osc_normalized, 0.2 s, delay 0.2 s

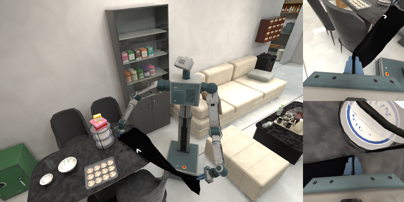R 306 -768 788, 27 -33 -90, -43 -88 19, 5. L 692 188 917, 10 -76 -64, -99 -12 -1, 6. Camera 1448 114 2162, -79 -28 -55, -28 96 -8

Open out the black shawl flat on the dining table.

[-0.051, -0.037, -0.007, 0.007, 0.002, -0.013, 1.00, 0.017, -0.102, 0.055, -0.001, 0.006, 0.024, 0.88]
